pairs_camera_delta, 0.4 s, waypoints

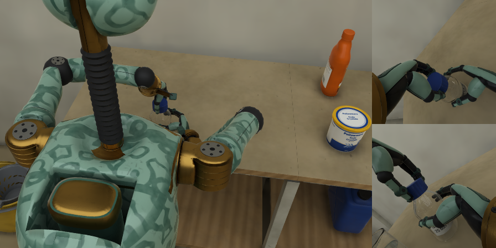R -79 -16 1187, -91 -16 39, 40 -64 66, 61, tips 14 4 105, 19 77 105, 4 78 106. L -82 -59 1148, -2 72 69, -18 68 -71, 38, tips 11 -14 104, 21 -65 105, 5 -65 105. Camera 892, 2 -72 -70

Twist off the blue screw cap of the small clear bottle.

R: position x=+1 y=+2 z=+2 rotation rx=-0.4 ry=+0.1 rz=-0.2 grip=-15 thumb thumb_x=+3 thumb_y=+52 thumb_z=-18 index index_x=-1 index_y=-34 index_z=-6 middle middle_x=-1 middle_y=-20 middle_z=-3 | L: position x=+1 y=-1 z=+0 rotation rx=+1.1 ry=-34.9 rz=-33.8 grip=-13 thumb thumb_x=+4 thumb_y=-11 thumb_z=-1 index index_x=-1 index_y=+6 index_z=-1 middle middle_x=+0 middle_y=+7 middle_z=-1
